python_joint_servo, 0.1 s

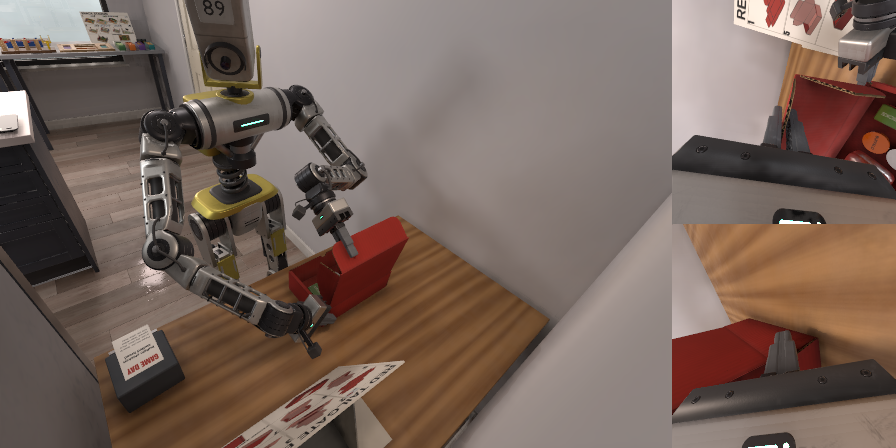R joints 46 27 -54 58 101 -59 12, 542 -90 853, 11 76 -64, -10 -63 -77, 0. L joints 55 7 -63 101 6 -88 -31, 540 -41 1063, 82 -12 -56, -55 8 -83, 8. Torso joints 483. Base. Camera 855 -488 1567, -50 61 -61, 73 68 8
right.servo_j([0.797, 0.463, -0.942, 1.011, 1.759, -1.037, 0.209])
right.gripper.move(0.000)
left.servo_j([0.959, 0.124, -1.105, 1.763, 0.097, -1.543, -0.538])
left.gripper.move(0.008)
torso.move(0.483)
base.move(0.000, 0.000, 0.000)

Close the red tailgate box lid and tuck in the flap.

right.servo_j([0.794, 0.465, -0.943, 1.015, 1.759, -1.038, 0.211])
left.servo_j([0.859, 0.197, -1.242, 1.821, -0.265, -1.382, -0.367])
left.gripper.move(0.005)
